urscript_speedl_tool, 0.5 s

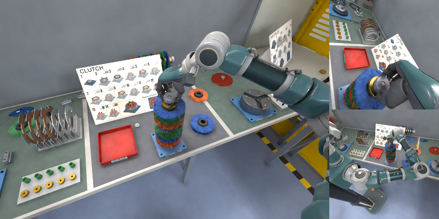R 17 384 394, 0 100 1, -88 0 47, 34, tips 13 21 124, 23 72 126, 4 69 125, -12 63 122, -28 65 109. Base. Head -3 49. Camera 692, 0 75 66, 100 0 0

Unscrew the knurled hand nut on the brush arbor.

speedl(in_tool([-0.001, -0.001, -0.001, 0.00, 0.00, 0.00]), a=5)
rq_move(150)
set_thumb([-0.010, -0.083, 0.030])
set_index([0.004, 0.058, 0.017])
set_middle([-0.003, 0.035, 0.011])
set_ring([0.000, 0.007, 0.000])
set_little([0.000, 0.006, 0.000])
set_base([0.000, 0.000, 0.000])
set_head([0.00, 0.00])
